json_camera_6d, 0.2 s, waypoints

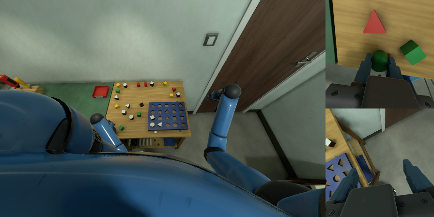R 349 -60 733, 11 8 99, 97 22 -13, 94. L -393 176 844, 0 50 87, 100 -3 2, 33. Base. Camera 1636, 0 -50 -87
{"right": {"position": [0.349, -0.060, 0.733], "rotation": [0.229, -0.972, 0.057, 0.967, 0.220, -0.131], "gripper": 0.094}, "left": {"position": [-0.393, 0.176, 0.844], "rotation": [-0.031, -0.868, 0.496, 1.000, -0.026, 0.018], "gripper": 0.033}, "base": [0.000, 0.000, 0.000]}

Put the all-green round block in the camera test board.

{"right": {"position": [0.349, -0.060, 0.733], "rotation": [0.229, -0.972, 0.057, 0.967, 0.220, -0.131], "gripper": 0.094}, "left": {"position": [-0.377, 0.156, 0.820], "rotation": [-0.033, -0.868, 0.496, 0.999, -0.028, 0.018], "gripper": 0.000}, "base": [0.000, 0.000, 0.000]}
